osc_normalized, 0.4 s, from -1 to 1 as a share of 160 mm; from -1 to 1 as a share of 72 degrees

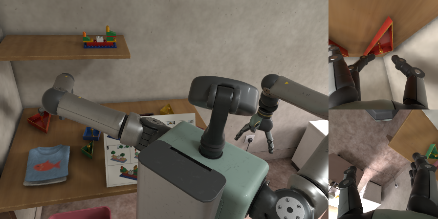R 485 -26 217, 0 0 -100, 0 100 0, 126, tips 0 -75 145, 23 74 147, 0 74 147, -23 74 147. L 80 938 105, -12 62 -77, -95 15 27, 38, tips 0 29 145, 23 -100 132, 0 -27 147, -23 -100 132. Base. Camera -481 -192 929, 69 47 -55, 61 -79 8

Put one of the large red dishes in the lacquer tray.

[0.000, 0.000, 0.000, 0.000, 0.000, 0.000, -1.00, 0.000, 0.000, 0.000, 0.000, 0.000, 0.000, 0.000, 0.000, 0.000, 0.000, 0.000, 0.000, -0.001, 0.406, -0.004, 0.105, -0.186, 0.218, 0.39, 0.000, 0.000, 0.000, 0.000, 0.000, 0.000, 0.000, 0.000, 0.000, 0.000, 0.000, 0.000, 0.000, 0.000, 0.000]
